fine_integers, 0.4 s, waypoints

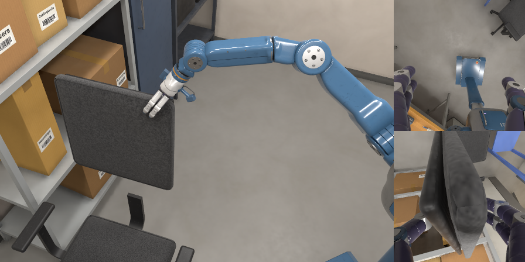R 653 -651 388, 49 -22 -84, 67 72 20, 66, tips 0 -42 146, 12 40 146, -12 42 147. L 550 225 623, 0 0 -100, 0 -100 0, 126, tips 0 75 145, 12 -74 147, -12 -74 147. Camera 894 182 1188, -29 -62 -73, -92 40 3
65344,-65147,38826,10098,23677,-92,6596,0,-4193,14552,1152,4046,14643,-1152,4181,14682,55046,22537,62307,-31416,8,27,12610,0,7515,14544,1151,-7409,14653,-1152,-7409,14653

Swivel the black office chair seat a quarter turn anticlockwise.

65654,-66083,38829,9778,23514,-83,5122,0,-2986,14441,1152,3497,14634,-1152,3192,14601,55058,22512,62309,-31413,8,30,12610,0,7515,14544,1152,-7409,14653,-1151,-7408,14653
